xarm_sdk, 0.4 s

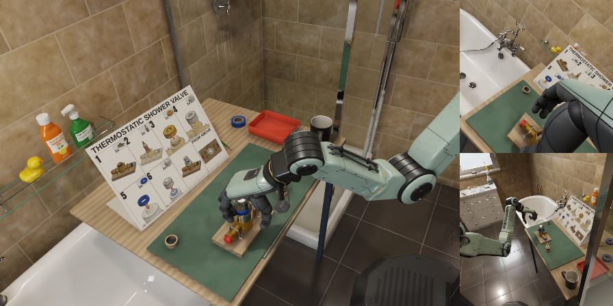R 583 379 1006, 0 0 -100, 100 0 0, 64, tips 20 14 149, 30 97 150, 8 99 150, -13 48 80. Camera 342 872 1691, 36 -67 -65, -91 -41 -9
arm.set_servo_cartesian([583.4, 379.4, 1005.9, -179.8, -0.1, 90.1])
arm.set_gripper_position(476)
arm.move_thumb(19.8, 14.3, 148.8)
arm.move_index(30.5, 97.3, 150.1)
arm.move_middle(8.2, 98.5, 149.9)
arm.move_ring(-13.2, 48.4, 79.8)

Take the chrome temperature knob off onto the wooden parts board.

arm.set_servo_cartesian([625.1, 319.5, 1003.9, -180.0, 0.0, 90.0])
arm.set_gripper_position(488)
arm.move_thumb(19.8, 13.4, 148.8)
arm.move_index(30.5, 98.1, 150.1)
arm.move_middle(8.2, 99.5, 149.9)
arm.move_ring(-13.2, 48.2, 80.3)
